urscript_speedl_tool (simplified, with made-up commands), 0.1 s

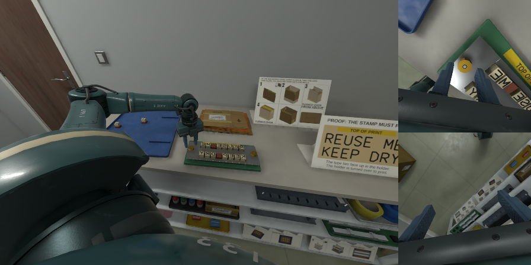R 429 223 -116, 0 100 0, -72 0 70, 110. L -40 434 472, 0 100 0, 91 0 41, 38. Base. Head 44 38. Camera 1372, 0 61 79, 100 0 0

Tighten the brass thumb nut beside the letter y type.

right: speedl(in_tool([0.000, 0.000, 0.000, 0.00, 0.00, 0.00]), a=5)
right: rq_move(0)
left: speedl(in_tool([-0.003, 0.001, 0.065, 0.00, 0.00, 0.00]), a=5)
left: rq_move(168)
set_base([0.000, 0.000, 0.00])
set_head([0.00, 0.00])
